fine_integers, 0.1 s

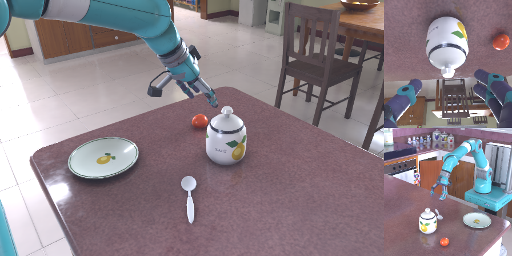R 618 9 196, 53 0 -85, 0 100 0, 59, tips 0 -37 122, 10 36 123, -10 36 123. Camera 219 -510 513, 49 70 -52, 81 -59 -2
61791,897,19578,8,25835,53,5928,0,-3736,12201,967,3632,12312,-967,3632,12312

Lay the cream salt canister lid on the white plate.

64247,788,18707,4,25131,45,5985,0,-3745,12196,967,3682,12312,-967,3682,12312
